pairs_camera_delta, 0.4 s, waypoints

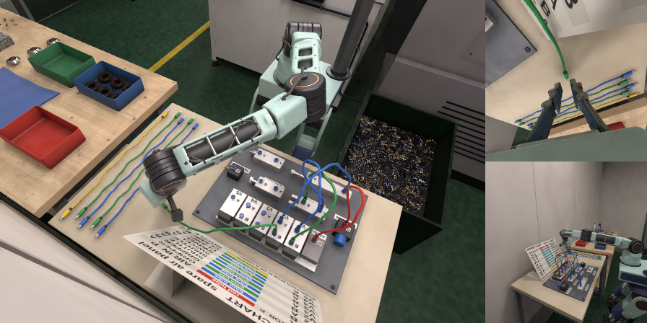R -232 104 794, -28 31 91, -72 56 -41, 22. Base. Camera 1651, 4 -57 -82

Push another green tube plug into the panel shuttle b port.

position x=-6 y=+22 z=+37 rotation rx=+0.2 ry=+0.0 rz=+2.4 | base forward=+0 left=+0 turn_left=+0.0
